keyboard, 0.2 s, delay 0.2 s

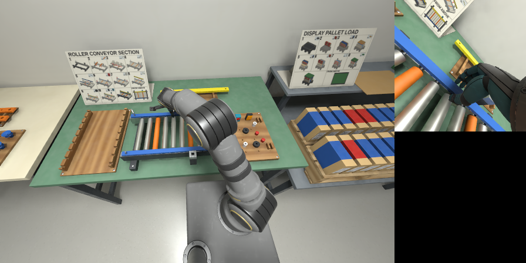R -129 577 519, 1 100 -5, -4 5 100, 25, tips 12 18 105, 19 56 105, 3 56 104. Base. Camera 1466, 0 82 57, 100 0 0

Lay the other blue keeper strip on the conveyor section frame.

> d1 r15 s6 i1 e4
